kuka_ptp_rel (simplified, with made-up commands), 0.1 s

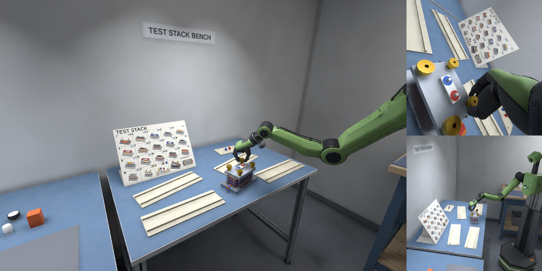R joints 30 14 77 -71 -5, 643 -312 111, -1 -26 -97, 100 -4 0, 19, tips 14 28 124, 24 62 126, 6 62 125, -10 41 65. Torso joints 790. Base. Camera 539 613 559, 32 -89 -32, -94 -34 1

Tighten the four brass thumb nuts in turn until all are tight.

PTP_REL {A1 0.25, A2 0.18, A3 -0.33, A4 -0.47, A5 3.27}
GRIP(3.3)
SET_thumb({thumb_x 0.4, thumb_y 1.8, thumb_z -1.8})
SET_index({index_x -0.3, index_y -2.0, index_z -0.9})
SET_middle({middle_x 0.1, middle_y -1.8, middle_z -1.0})
SET_ring({ring_x 0.0, ring_y 0.0, ring_z -1.3})
